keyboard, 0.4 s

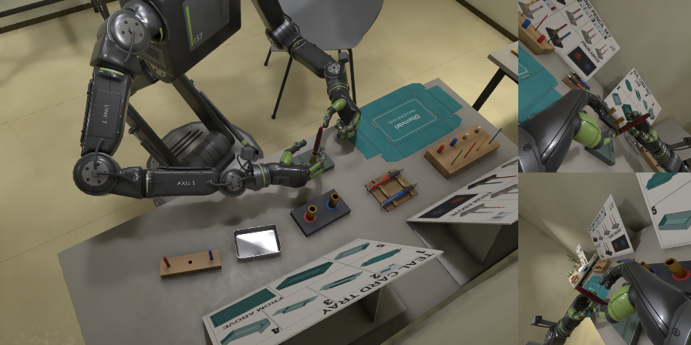R 153 781 576, 56 7 82, 82 2 -57, 37, tips 15 21 124, 24 72 125, 7 72 125, -10 40 66, -21 39 60. L 225 813 672, -60 0 -80, -80 0 60, 30, tips 15 -24 124, 24 -70 126, 6 -69 125, -10 -40 66, -21 -39 59. Base. Camera 1640, 2 84 54, 100 -3 0

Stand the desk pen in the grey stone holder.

R> a7 r4 s12 i2 e2 l3 x1
